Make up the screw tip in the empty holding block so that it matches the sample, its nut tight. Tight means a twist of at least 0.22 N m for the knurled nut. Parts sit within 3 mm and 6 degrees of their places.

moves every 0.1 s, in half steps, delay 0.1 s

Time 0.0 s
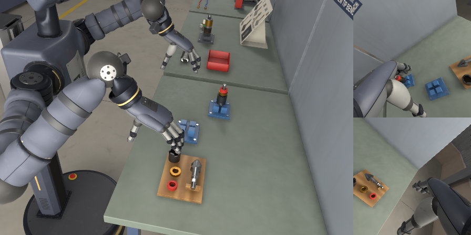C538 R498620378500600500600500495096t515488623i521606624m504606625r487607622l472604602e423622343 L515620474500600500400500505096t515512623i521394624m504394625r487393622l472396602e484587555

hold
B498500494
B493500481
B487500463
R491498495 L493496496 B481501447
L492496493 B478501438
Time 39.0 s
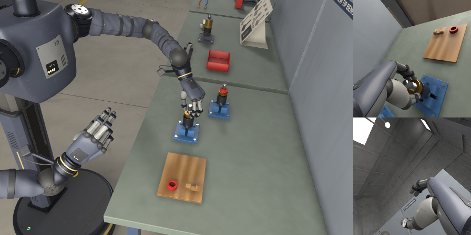C538 R462622401541470586555432451062t515508624i523585625m506585625r490540566l478539559e361631347 L529670476501600496434503575031t515476624i524431625m506430625r490457556l478458551e483625570

hold
L500502500
hold
Lt501478494i499511497m500512496
Lt500492499i499504499m500504499
Lt500501500i500499500m500499500
Lt500502500i500498500m500498500
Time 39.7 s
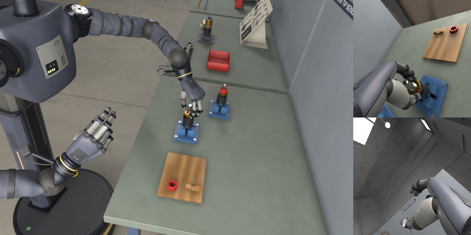C538 R462622401541470586555432451062t515508624i523585625m506585625r490540566l478539559e361631347 L529670476501600496434503575033t515478624i524430625m506429625r490457556l478458551e483625570

Lt500502500i500497500m500497500
Lt500503500i500496500m500496500
Lt500507500i500492500m500493500r500502504l501502503
Lt500506500i500495500m500495500r500501504l501503504
Lm500498500r500502507l500501504
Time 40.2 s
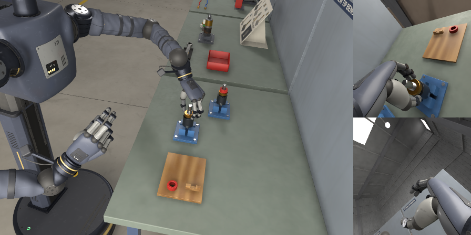C538 R462622401541470586555432451062t515508624i523585625m506585625r490540566l478539559e361631347 L529671476501600496434503575048t515485624i524422625m506421626r490459559l479460553e483625570

Lt500501500l500501502
L500496500r500500504l500500502
L500478500r500500502
L502456501r500500502l500500502
L502436494500502500500r500500502
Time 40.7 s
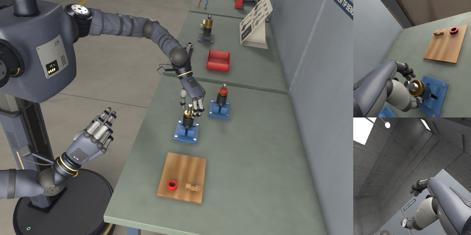C538 R462622401541470586555432451062t515508624i523585625m506585625r490540566l478539559e361631347 L530666476501600496434503575049t515486624i524422625m506421626r490460565l478460557e483623570

L499428481500506500500l500500502
L490450449500516500500r500500501e524476459
L483480418502526499500l501500501
L481500403502528499500
L479510402502528501500
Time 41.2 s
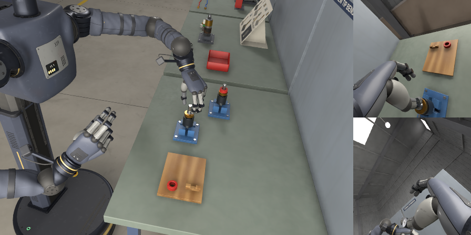C538 R462622401541470586555432451062t515508624i523585625m506585625r490540566l478539559e361631347 L527656460501600497447503585049t515486624i524422625m506421626r490460566l479460559e490619557

L478520406500528500500l500501501
L479528408500528500500
L480538411500528500500
L480542411501526498500e503516420
L482544413501526498500e498516414
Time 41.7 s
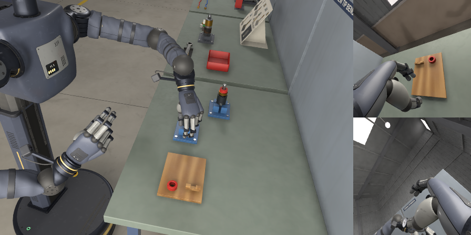C538 R462622401541470586555432451062t515508624i523585625m506585625r490540566l478539559e361631347 L521664434500600499471501596049t515486624i524422625m506421626r490460566l478461560e493624535

L480544413500526500500e492518412
L480546413500526500500e485522408
L481544415501526498500e480518406
L482540420501524498500e475512409
L484536427501520498500
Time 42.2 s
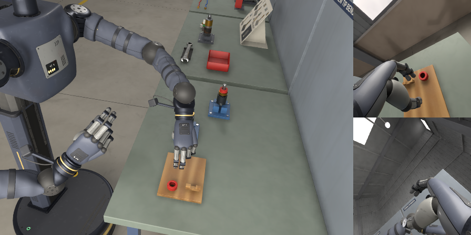C538 R462622401541470586555433451062t515508624i523585625m506585625r490540566l478539559e361631347 L516676411500600500496500600049t515486624i524422625m506421626r490460566l478461560e489628509

L487528444500516500500
L490520462498512499500e479498450
L495510482
hold
L502500501500500500500
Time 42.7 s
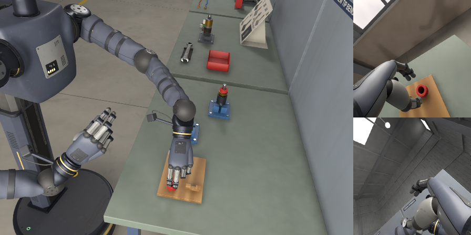C538 R462622401541470586555432451062t515508624i523585625m506585625r490540566l478539559e361631347 L514681402500600500505500600049t515486624i524422625m506421626r490460566l478461560e484628497

hold
hold
hold
hold
L499518502e500500500
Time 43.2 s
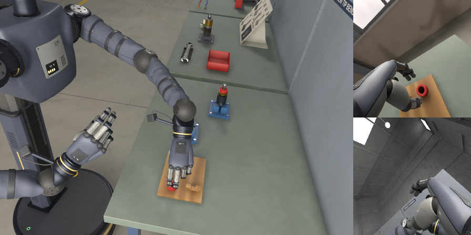C538 R462622401541470586555433451062t515508624i523585625m506585625r490540566l478539559e361631347 L515681402500600500505500600049t515486624i524422625m506421626r490460566l478461560e484628496

L498538499e495506496
L498544499e492514493
L500540500t500496500i500504500m500505500
L502528501t500488500i500512500m500512500
L500518500t500488500i500512500m500512500
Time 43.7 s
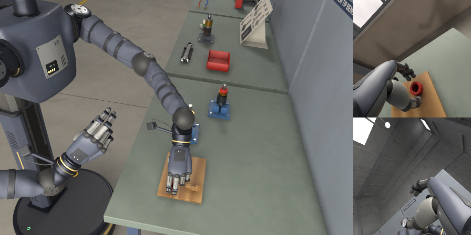C538 R462622401541470586555433451062t515508624i523585625m506585625r490540566l478539559e361631347 L514691402500600500505500600040t515481624i524427625m506427626r490460566l478461560e482631495

Lt500489500i500511500
Lt500501500m500501500
Lt501489497i499505498m500507497r500500499l501499499
L499502502t503476492i498510496m500512495r500500497l501500497
Lt503474492l501500497
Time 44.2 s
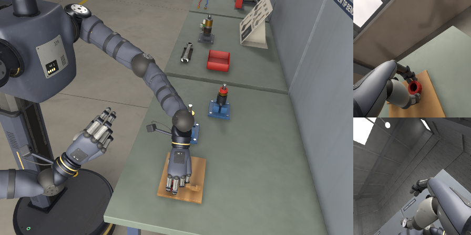C538 R462622401541470586555432451062t515508624i523585625m506585625r490540566l478539559e361631347 L514692401500600500505500600027t514476624i524434625m506433625r490460566l479461559e482632494

Lt503475492i498511497m499513496r500500497l501500497
L500496500i498512497r500500497l501500497
L501478502501498498500r500500497
L502458507501494498500m500513495r500500497l500500498
L507444525500484500500
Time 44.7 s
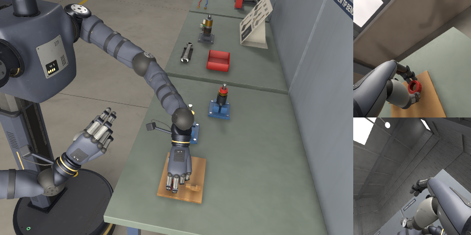C538 R462622401541470586555433451062t515508624i523585625m506585625r490540566l478539559e361631347 L515687402501600500503500600026t515474624i524434625m506433626r490460560l479461554e484630497

L510440545499474502500t502476493r500499497l500499498
L513444562498464501500t502475492i498513496m500514494e541462587
L514452573500456500500t502472490i498514495m500515493
L517454578500452500500t503469489i498515495m500516493r499499498l500499499
L517452578499450502500t503468488i497515495
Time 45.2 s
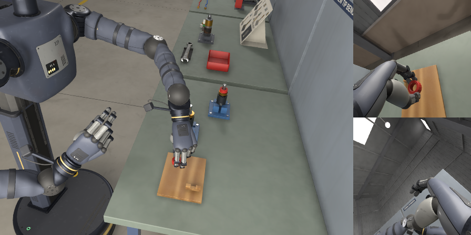C538 R462622401541470586555432451062t515508624i523585625m506585625r490540566l478539559e361631347 L518673419501600500468501595026t515475624i524435625m507433625r490459557l479460552e493620520

L517452578499450502500i497515495m499516493r500499499
L517454578501452502500r500498499l500499499
L517454578501452502500t503469489e503464559
L517456576502450501500
L517462578502450501500t503471490i498514496m499515494
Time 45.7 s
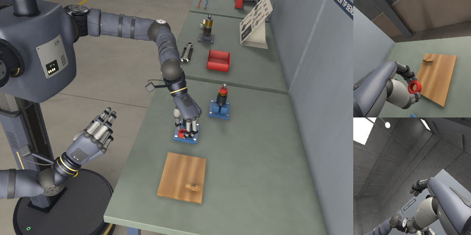C538 R462622401541470586555433451062t515508624i523585625m506585625r490540566l478539559e361631347 L523660441501600500429501570026t515475624i524435625m506433625r490457556l478458551e495611539

L517470578501450502500
L519480578501450502500t502472491i498513496m500514495
L519488577502450501500
L518494574502452501500t502474491e494488536
L516500572502456501500i498512496
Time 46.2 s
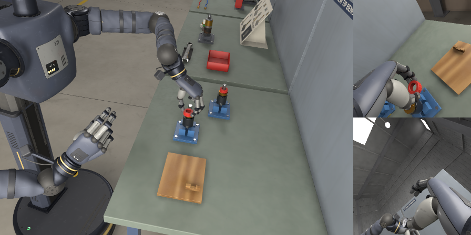C538 R462622401541470586555432451062t515508624i523585625m506585625r490540566l478539559e361631347 L527655462501600500405501531026t514475624i524434625m506433626r490457556l478458551e493608550

L513504562502462501500t503475492m499514494
L510504551500468500500
L510504538500474500500
L507504527501482502500t502477493i499511497m500512495
L502502513t502476493
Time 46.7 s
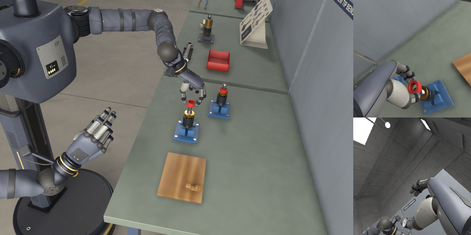C538 R462622401541470586555432451062t515508624i523585625m506585625r490540566l478539559e361631347 L530656475500600500400500503026t515475624i524434625m506433625r490457556l478458551e491609556

L499500504502498501500
hold
hold
Lt502474492i498512496m500513495
L499502502t502473491i498513496m500514495
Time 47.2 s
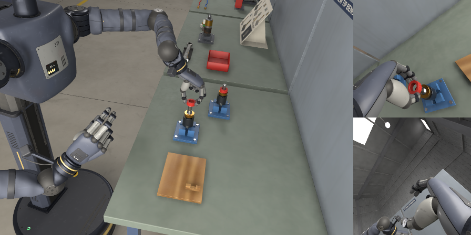C538 R462622401541470586555432451062t515508624i523585625m506585625r490540566l478539559e361631347 L530656475500600500400500502026t515475624i524435625m506433625r490457556l478458551e491609556

L499506502499500502500
L499510502t503472490m499514494
L499510502m499515494
L500510500t503473491
L500510500t503473491
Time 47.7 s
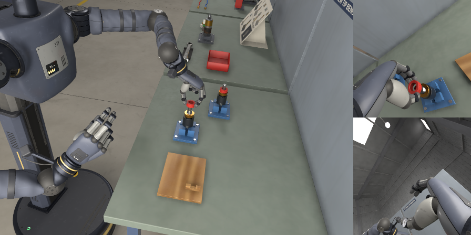C538 R462622401541470586555433451062t515508624i523585625m506585625r490540566l478539559e361631347 L530658476499600500400499502026t514474624i525435625m506433626r490457556l478458551e491609556

L500510500
L500510500
L500510500
L500512500
L500512500
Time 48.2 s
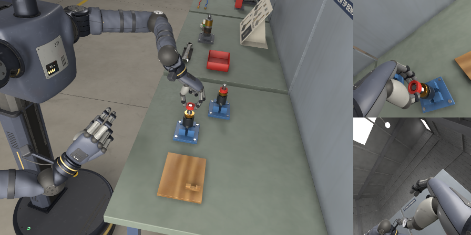C538 R462622401541470586555432451062t515508624i523585625m506585625r490540566l478539559e361631347 L530661476499600500400499502026t514474624i525435625m506433626r490457556l478458551e491611556

L500510500
L500510500
L500510500
L500508500
hold
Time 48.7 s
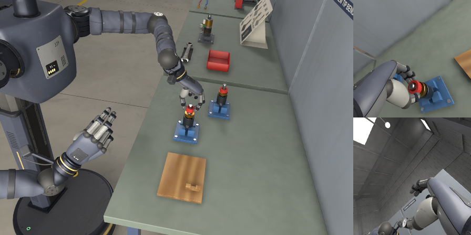C538 R462622401541470586555432451062t515508624i523585625m506585625r490540566l478539559e361631347 L530664476499600500400499502026t514474624i525435625m506433626r490457556l478458551e491612556

L499502502e500494500
L499504502t503474492m500514495
hold
hold
hold
L500502500499544502500
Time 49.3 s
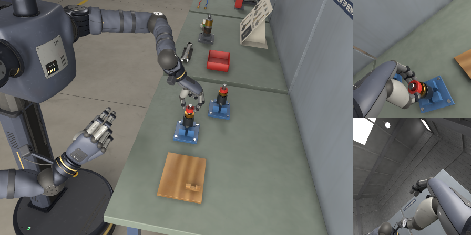C538 R462622401541470586555432451062t515508624i523585625m506585625r490540566l478539559e361631347 L530664476500600500400500502026t514475624i525435625m506433626r490457556l478458551e491612556

L498502499499588502500
L497502503500598500500e476492562
L497502503498592499500e480484548
L498500501498586499500
L500500500498580499500
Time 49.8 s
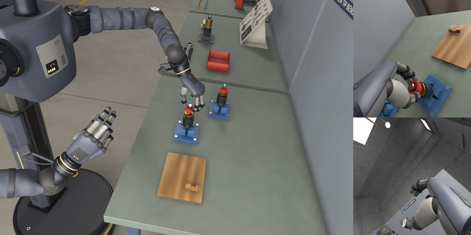C538 R462622401541470587555432451062t515508624i523585625m506585625r490540566l478539559e361631347 L530664476499600501428499569026t515475624i525435625m506433626r490457556l478458551e486610569

L500500500498576499500
L499500502498576499500
L499500502498578501500e511508476
L499498502500582500500
L499498502500592500500
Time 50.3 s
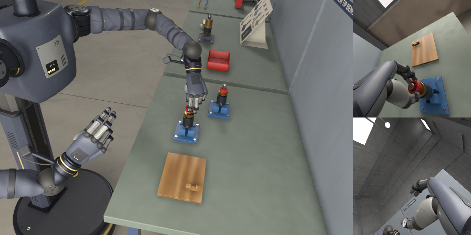C538 R462622401541470586555432451062t515508624i523585625m506585625r490540566l478539559e361631347 L530664476500600500493500600026t515475624i525435625m506433626r490457556l478458551e488613565

L500500500500602500500
L502500501500606500500e527502402
L501500502500606500500t503475492i497512496m500513495
L502500501501606498500
L500498500502596499500t502482495i498509498m500509497
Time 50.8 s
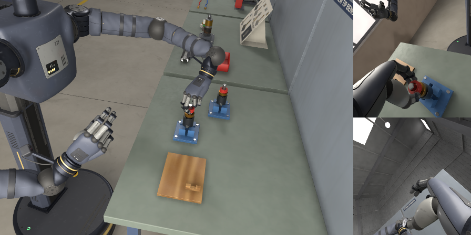C538 R462622401541470586555432451062t515508624i523585625m506585625r490540566l478539559e361631347 L530664476500600499577501563026t515475624i524434625m506434626r490457556l478458551e494615538

L499498502502558499500t500495499i500503499m500503499
L501498502502520499500t499501500i501499500m500499500
L501498504502504499500t499502500i501498500m500498500
L501500502502492499500t499503500i500497500m500497500
L500500500501452498500t499503500i500496500m500496500e503500555
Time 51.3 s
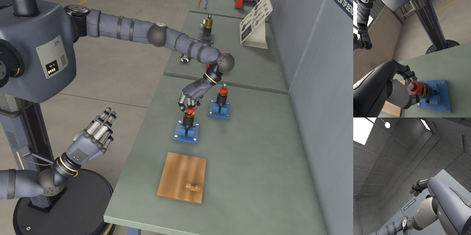C538 R462622401541470586555432451062t515508624i523585625m506585625r490540566l478539559e361631347 L530664476500600500595500532031t516478625i525432626m506431626r490457556l478458551e495614530

L500500500500414500500t499503500i500495500m500495500r500501502l500501501
L499500504500398500500t500502500i499496500r500502506l501502505
L498500501498394499500r500501504l500502504e478500617
L498500499498392499500t500499500r500503504l501502504
L497498497498396499500t500499500m500500499r500502504l500501505
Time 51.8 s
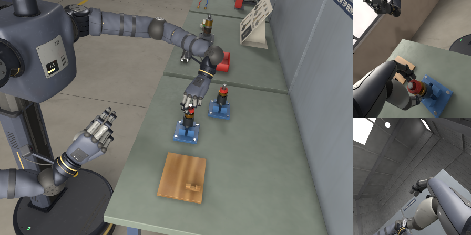C538 R462622401541470587555432451062t515508624i523585625m506585625r490540566l478539559e361631347 L530665476500600501540499591040t515481625i524426626m506426626r490459561l478460555e490614558

L497498495498406499500e476474566
L499498498498416499500
L500500500498422499500r500499502e489462530
L501500498498426499500
L499498498498428499500e498496508
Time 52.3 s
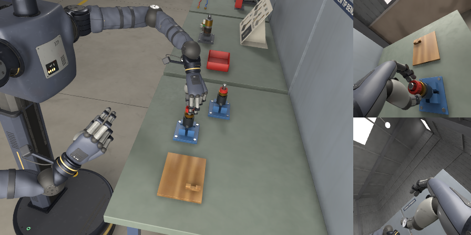C538 R462622401541470586555432451062t515508624i523585625m506585625r490540566l478539559e361631347 L530665476500600501466499594039t515480625i524426626m506426625r490460565l478461559e486607568

L499500498500426500500
L502500499500420500500
L502498499500414500500
L501500498500406500500
L502500499500398500500
